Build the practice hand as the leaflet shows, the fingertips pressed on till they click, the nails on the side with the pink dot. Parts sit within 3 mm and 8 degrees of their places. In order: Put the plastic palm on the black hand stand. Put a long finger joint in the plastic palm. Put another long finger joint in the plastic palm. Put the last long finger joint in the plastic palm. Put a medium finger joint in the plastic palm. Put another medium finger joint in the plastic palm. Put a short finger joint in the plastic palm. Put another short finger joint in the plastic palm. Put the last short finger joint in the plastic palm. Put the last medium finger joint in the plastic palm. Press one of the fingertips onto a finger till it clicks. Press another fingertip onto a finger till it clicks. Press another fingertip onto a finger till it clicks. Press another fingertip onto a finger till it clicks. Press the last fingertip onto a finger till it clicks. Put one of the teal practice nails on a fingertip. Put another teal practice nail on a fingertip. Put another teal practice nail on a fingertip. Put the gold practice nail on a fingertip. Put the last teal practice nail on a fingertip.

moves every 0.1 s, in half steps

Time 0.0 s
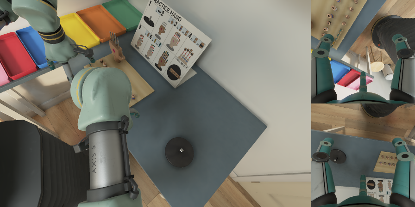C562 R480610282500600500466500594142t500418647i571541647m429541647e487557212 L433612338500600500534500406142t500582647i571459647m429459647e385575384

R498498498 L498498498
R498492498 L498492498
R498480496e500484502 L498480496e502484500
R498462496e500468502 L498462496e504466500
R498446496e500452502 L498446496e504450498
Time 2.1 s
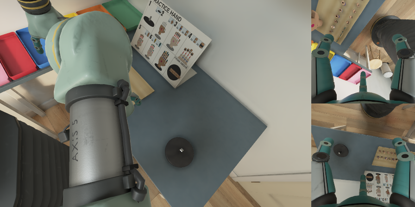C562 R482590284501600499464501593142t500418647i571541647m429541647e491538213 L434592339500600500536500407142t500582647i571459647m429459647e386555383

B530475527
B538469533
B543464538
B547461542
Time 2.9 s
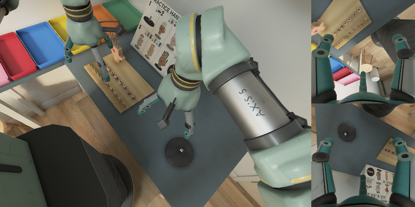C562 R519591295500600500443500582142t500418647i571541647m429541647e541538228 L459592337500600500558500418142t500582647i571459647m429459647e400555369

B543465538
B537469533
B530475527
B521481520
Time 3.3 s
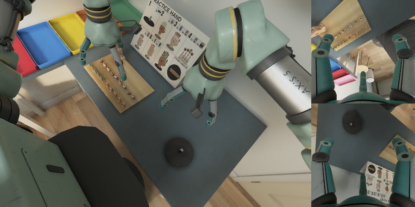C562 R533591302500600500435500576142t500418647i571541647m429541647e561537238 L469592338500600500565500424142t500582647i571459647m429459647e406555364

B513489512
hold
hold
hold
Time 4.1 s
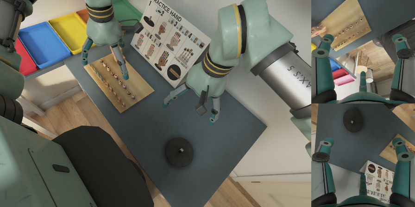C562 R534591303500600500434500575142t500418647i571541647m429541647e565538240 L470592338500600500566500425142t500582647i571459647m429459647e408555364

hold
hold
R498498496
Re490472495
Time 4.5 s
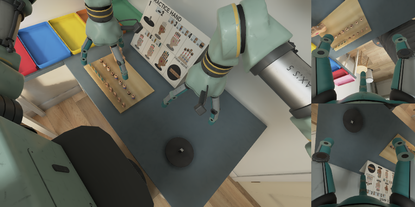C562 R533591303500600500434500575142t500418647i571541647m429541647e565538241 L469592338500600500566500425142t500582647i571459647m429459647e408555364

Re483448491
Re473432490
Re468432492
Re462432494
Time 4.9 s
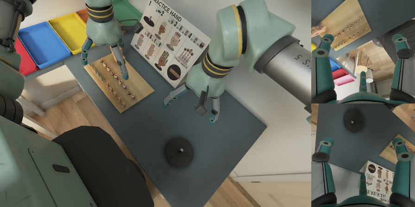C562 R534591303500600500434501575142t500418647i571541647m429541647e561526238 L469592338500600500566500425142t500582647i571459647m429459647e408555364

Re458434495
Re452438499
Re448440501
Re444444505
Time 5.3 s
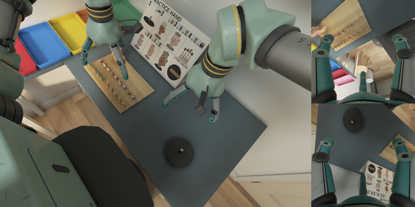C562 R534591303500600500434500575142t500418647i571541647m429541647e552514237 L469592338500600500566500425142t500582647i571459647m429459647e408555364

Re456458505
R500496494502502502500 L500498498500498500500
R503498490502506506500 L500498502
R505500486501510510500 L500498504500496500500
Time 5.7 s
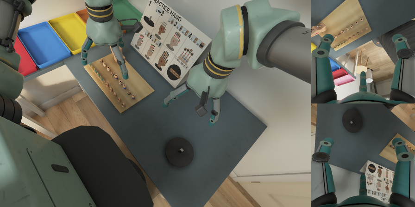C562 R534591303498600500436499577142t500418647i571541647m429541647e548508236 L469592339500600500567500425142t500582647i571459647m429459647e408555364

R505502482503514514500 L498498508500494500500
R505500478505518516500 L497500510500490500500
R504502474507522520500 L497500516500488500500
R504502470507524524500 L497500518502486500500
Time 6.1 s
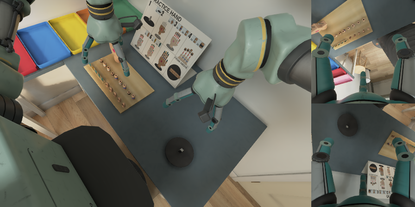C562 R535591299487599504447489584142t500418647i571541647m429541647e554510231 L469593342500600499571500430142t500582647i571459647m429459647e406556363

R506504466506526526500 L495500522502486500500
R508502466506526526500 L495502524500484500500
R508504466506528526500 L492502528500482500500
R508504466506528528500 L492502530500478500500
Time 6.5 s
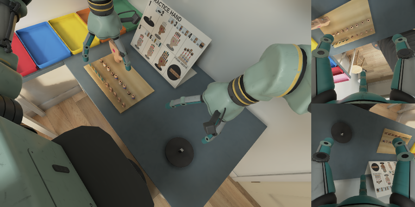C562 R536592294471595512465478591142t500418647i571541647m429541647e563515221 L468594347500600500579500438142t500582647i571459647m429459647e404557363

R506504466506528528500 L494502532502478500500
R504502466506528526500 L494504534500478500500
R504504466506526526500 L496506534500478500500
R506504468508526527500 L494504532502476500500
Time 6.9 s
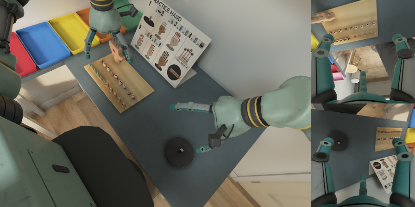C562 R536593288458588522487470594142t500418647i571541647m429541647e570521209 L467595354500600499587500451142t500582647i571459647m429459647e401558362

R508506468508528527500 L494502532502476500500
R508506468506528526500 L494500532502478500500
R508506468506528526500 L494500532500478500500
R508506468506526526500 L492500534500478500500
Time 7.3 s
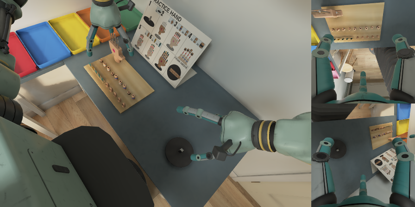C562 R538594283449578535510465593142t500418647i571541647m429541647e576528196 L466596361500600499593500464142t500582647i571459647m429459647e399558362

R506508468506526528500 L492500534500476500500
R506510468506528528500 L492500532502476500500
R506510466508528527500 L494502530502478500500
R506512466508528527500 L494502532502478500500
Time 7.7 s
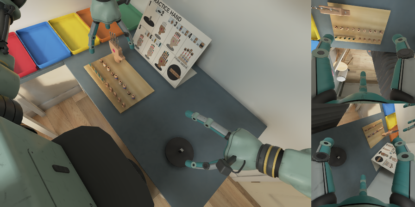C562 R539596278443567548533465588142t500418647i571541647m429541647e579537183 L464596367500600500598500479142t500582647i571459647m429459647e398559362

R504514466506526526500 L494504534500478500500
R504516470506526526500 L494506534500476500500
R504516472506528526500e498544442 L494506534500478500500
R504516472508528527500e495542444 L492506534502478500500
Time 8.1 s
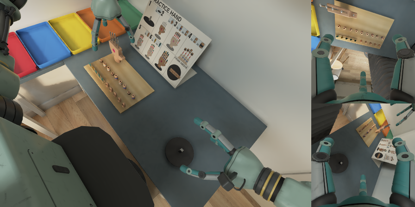C562 R540599273442554561554469578142t500418647i571541647m429541647e580546171 L463598374500600499600500494142t500582647i571459647m429459647e397560362

R500518472506528526500e493546443 L492508534502478500500
R500518472506528526500e491552445 L492508534500476500500
R500522474506528526500e489558447 L492510534500476500500
R501520476508526527500e487560449 L492510532500478500500
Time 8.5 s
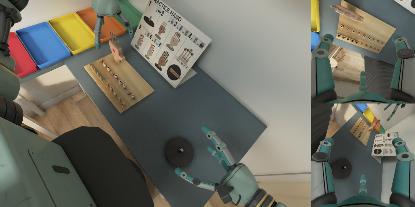C562 R540603269446542573572477566142t500418647i571541647m429541647e578555160 L462600381500600499600500509142t500582647i571459647m429459647e397561362

R499522476508526527500e485558451 L490510531502478500500
R499522476508528529500e483554455 L490510533502478500500
R501522478506528528500 L490508533502476500500
R501524480506528526500 L492508532500476500500
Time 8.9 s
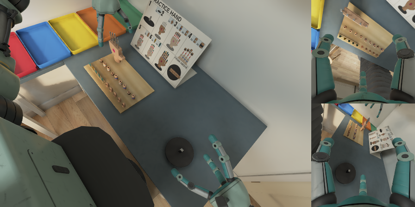C562 R541607265454529584585489551142t500418647i571541647m429541647e575565150 L460602387500600500597500524142t500582647i571459647m429459647e397562362

R501524484507526524500 L492510530500478500500
R499522486507524524500 L494510528500480500500
R499520488507522522500 L494508526502482500500
R499518488505520518500 L495506522502484500500
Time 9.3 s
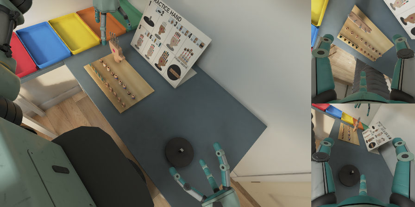C562 R541611263464519591593501536142t500418647i571541647m429541647e570576143 L459604393500600500593501536142t500582647i571459647m429459647e398563362

R497516490505518516500 L493506518502486500500
R496516492503516514500 L493504516500488500500
R496516492503516514500 L493504514500488500500
R496516492505514514500 L495504514500488500500
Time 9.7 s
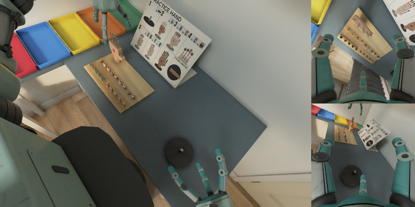C562 R541614262472514595596509527142t500418647i571541647m429541647e566585139 L458606396500600499590501544142t500582647i571459647m429459647e399563362

R496516492505514516500 L495506514500488500500
R498516492505516516500 L495506514500488498500
R496516492503518516500 L495508514502488498500
R497518490505520516500 L493508516502488500500
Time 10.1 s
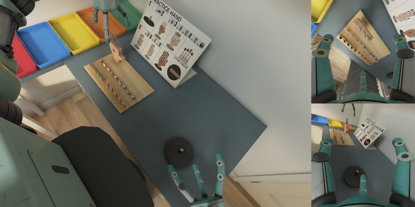C562 R541618261481509598597519517142t500418647i571541647m429541647e559596135 L457608399500600500586500551142t500582647i571459647m429459647e399564363

R497518490505520518500 L493508516500486500500
R497524490507524522500 L493508516500486500500
R496526492506526526500e401602486 L493508518500486500500
R496528492506526526500e388602491 L493506518500486500500
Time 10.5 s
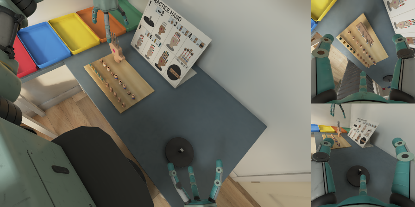C562 R541622260495503600594533503142t500418647i571541647m429541647e544613131 L456610403500600499581500559142t500582647i571459647m429459647e400565363

R496524492507524522500e390590497 L493504518500488500500
R496522492505522520500e398576504 L495504514502490500500
R498518494503520518500e409562509 L497504510502490500500
R498514496503516514500e427548512 L498502508500492500500
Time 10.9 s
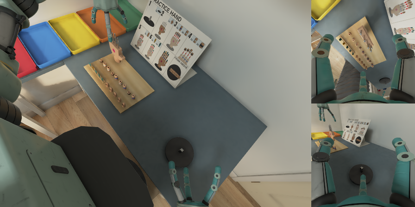C562 R541626259509501600589545492142t500418647i571541647m429541647e524627131 L455611406500600500576500564142t500582647i571459647m429459647e401566363

R498512496503514512500e441536510 L498500506500494500500
R498508496504510508500e459526510 L498500504
R500504496502506506500e476516507
Re490510505 L498498498500498500500
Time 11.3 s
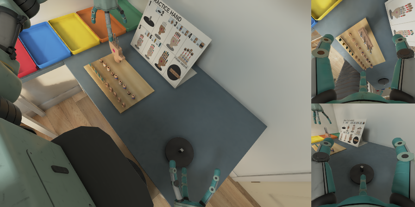C562 R541628259515500599586550487142t500418647i571541647m429541647e515632132 L455612407500600500575500566142t500582647i571459647m429459647e402566363

hold
R498498498 L500496498
hold
hold
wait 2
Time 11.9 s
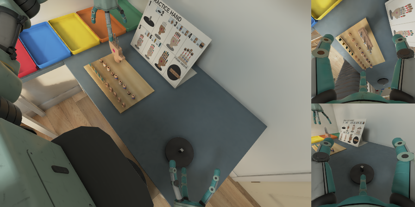C562 R541628259515500599586550487142t500418647i571541647m429541647e515633132 L455612407500600499575500566142t500582647i571459647m429459647e402566363

R500498496 L498496496
R500496496 L498494494
hold
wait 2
L500500498t500493500i494503500m506503500
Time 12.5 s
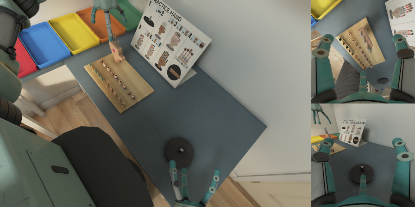C562 R541628259515500599586550487142t500418647i571541647m429541647e515633132 L455611407500600499575500566142t500582647i571459647m429459647e401566363

L500504498t500488500i489506500m511506500
L502512498t500488500i490506500m510506500
L506522498502502500500t500491500i491506500m509506500
L508534500t500494500i491506500m509506500
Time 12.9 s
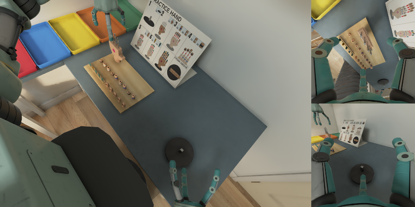C562 R541628259515500599586550487142t500418647i571541647m429541647e515633132 L455614407500600500575500566122t500569647i560466647m440466647e402567363

L506544500t500495500i490506500m510506500
L502552502500502500500t500495500i490505500m510505500
L500558502t500494500i490505500m510505500
R498498496 L500558502t500493500i491505500m509505500
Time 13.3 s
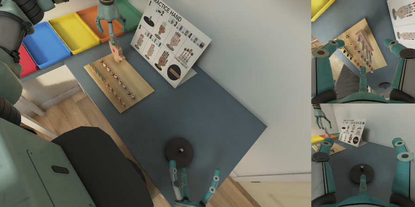C562 R541628259515500599586550487142t500418647i571541647m429541647e515633132 L456624408500600500576500565100t500562647i548472647m452472647e402572363

L500554500t500492500i496502500m504502500
L498548498502500500500t500491500i496502500m504502500
L498540494t500491500
L498532494t500500499i495503500m505503500
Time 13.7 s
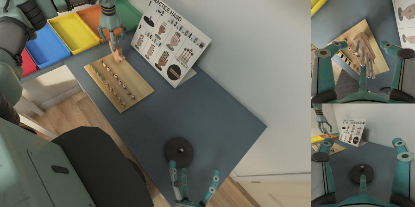C562 R541628258515500599586550487142t500418647i571541647m429541647e515633132 L456634408499600500576500565084t500552647i543475647m457475647e402576363

L498524496t500491499i482511496m518511496
L498516498t500498500i498502500m502502500
R500498498 L500510498t500497500i504498500m496498500
L500504498
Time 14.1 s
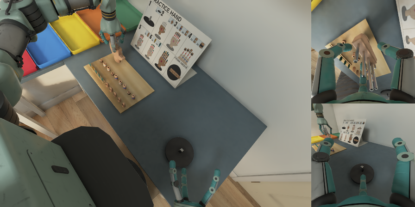C562 R541628258515500599586550487142t500418647i571541647m429541647e515633132 L456638408500600500576500565071t500548647i536479646m464479646e402578363

hold
hold
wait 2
L500498496
L502500496
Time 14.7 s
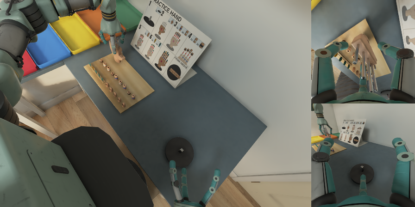C562 R541628258515500599586550487142t500418647i571541647m429541647e515633132 L456639408500600500576500565080t500548646i542476646m458476646e402578363

L502502496
L500504496
hold
hold
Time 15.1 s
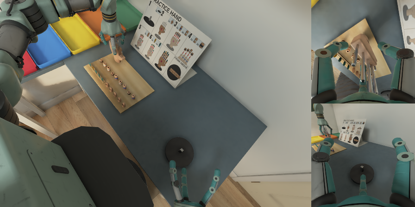C562 R541628258515500599586550487142t500418647i571541647m429541647e515633132 L456640407500600500576500565080t500548646i542476646m458476646e402579363

L500496498500500498500
hold
hold
Lt500496500i496502500m504502500
Lt500495500
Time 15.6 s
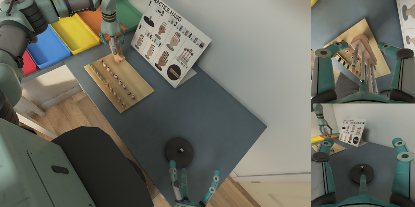C562 R541628258515500599586550487142t500418647i571541647m429541647e515633132 L456640407500600500576500565079t500548646i541476646m459476646e402579363

Lt500495500i496502500m504502500
Lt500495500i496502500m504502500
Lt500495500i496502500m504502500
Lt500495500i496502500m504502500
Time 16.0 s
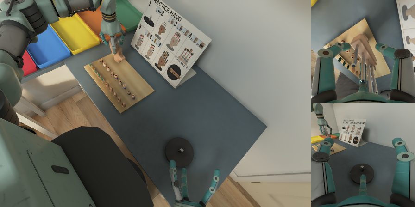C562 R541628258515500599586550487142t500418647i571541647m429541647e515633132 L456640407500600500576500565068t500541646i537479647m463479647e402579362

Lt500495500i496503500m504503500
Lt500495500i496503500m504503500
Lt500495500i496503500m504503500
Lt500495500i496502500m504502500
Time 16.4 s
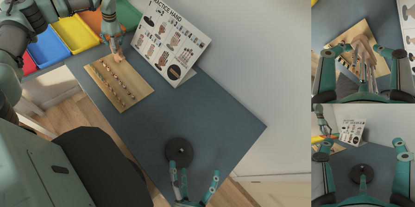C562 R541628258515500599586550487142t500418647i571541647m429541647e515633132 L456640407500600500576500565057t500535646i532482647m468482647e402579362

Lt500495500i496502500m504502500
Lt500495500i496502500m504502500
Lt500495500i496502500m504502500
Lt500495500i496502500m504502500
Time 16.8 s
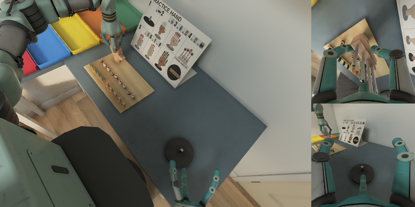C562 R541628258515500599586550487142t500418647i571541647m429541647e515633132 L456640407500600500576500565046t500529646i528484647m472484647e402579362

Lt500495500i496502500m504502500
Lt500495500i496503500m504502500
Lt500501500i496503500m504503500
Lt500501500i495503500m499500500
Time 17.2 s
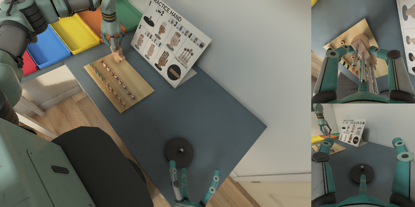C562 R541628258515500599586550487142t500418647i571541647m429541647e515633132 L456640407500600500576500565039t500527647i524486647m476486647e402579362

Li495503500m499500500
Li495503500
Lt500498499i499502499m501501499
Lt500490497i490507495m512507496
Lt500482493i481513489m522513490
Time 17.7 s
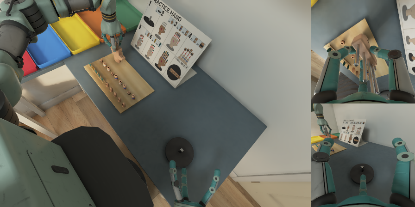C562 R541628258515500599586550487142t500418647i571541647m429541647e515633132 L456640407500600500576500565035t500527647i520487647m477486646e402579362

Lt500477490i475516484m526516486
Lt500477489i480516487m518514489
Lt500476489i485515489m514514490
L498496496i491515493m508513493
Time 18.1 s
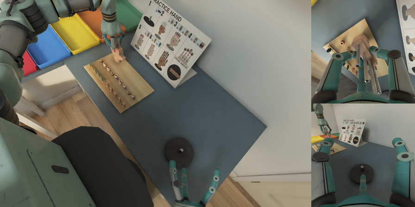C562 R541628258515500599586550487142t500418647i571541647m429541647e515633132 L456640408501600500576499565019t500526647i506489641m492489641e402579362

Lm508514493
hold
Li492516492m508515493
hold
Li493517492m507516493
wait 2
Lt500475488i494518492m506516492
hold
Li495518493m505516493
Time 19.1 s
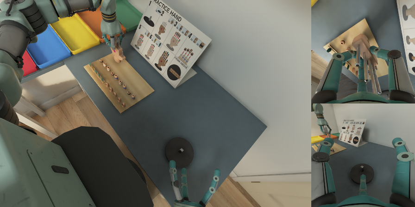C562 R541628258515500599586550487142t500418647i571541647m429541647e515633132 L456640407500600500576499565018t500526647i507490642m492490642e401579362

hold
Rt500497499i503502499m497502499
Rt500489494i510506494m490506494 Li496518493m504517494
Rt500480487i518510488m482510488
Rt500476482i521512484m479512484
Ri517510486m483510486 Li497519494m503517494
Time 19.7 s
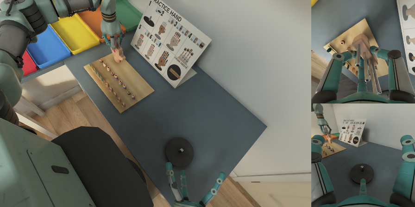C562 R541628258515500599586550487142t500400635i586549637m414549637e515633132 L456640407500600500576499565018t500527647i507490642m492490642e401579362

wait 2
Lt500474487i498519494m502517494
hold
L500496498
L500492498i500519494m501517495
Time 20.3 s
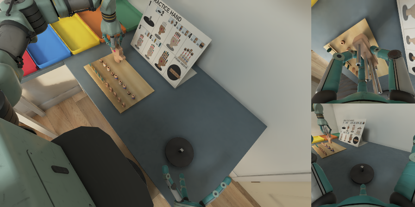C562 R541628258515500599586550487142t500391627i596555629m404555629e515633132 L456640407500600500576500565018t500527647i507490642m492490642e401579362

L500486498
L500478498
L500472498
L500466496
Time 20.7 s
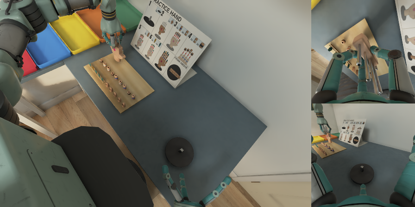C562 R541628259515500599586550487142t500391627i596555629m404555629e515633132 L456637407500600500576500565018t500528647i507491642m492491642e402578363

L500460496
L500456498
L500454498
L498456498
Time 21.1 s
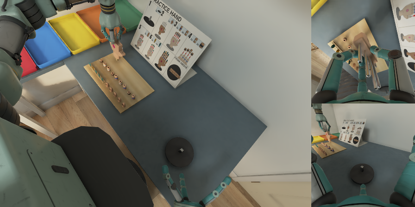C562 R541628258515500599586550487142t500391627i596555629m404555629e515633132 L456630408500600500576500565019t500528647i508491642m491491642e402575363

L498460498
L498466498
L498474496
L498478496
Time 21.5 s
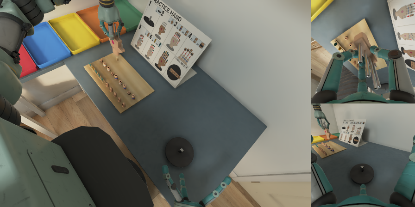C562 R541628258515500599586550487142t500391627i596555629m404555629e515633132 L456624408500600500576499565019t500528647i508491642m491491642e401572363

L500482496
L500486496
L502490496
Lt500472486i500518495m500517495
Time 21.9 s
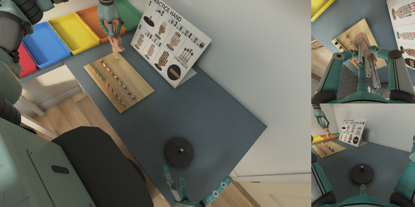C562 R541628258515500599586550487142t500391627i596555629m404555629e515633132 L456622407500600500576500565019t500528647i508491642m491491642e401571363

hold
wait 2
L498500498
L498504498
L498512498498500498500
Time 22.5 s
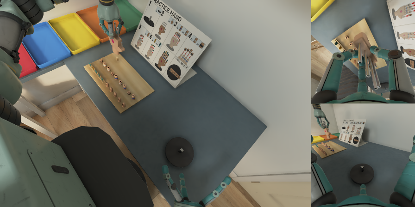C562 R541628258515500599586550487142t500391627i596555629m404555629e515633132 L456623407500600500576500565019t500528647i508491643m491491642e401571363

L498518498
L494526498498500496500
L492532498498500494500
L492534496498500494500
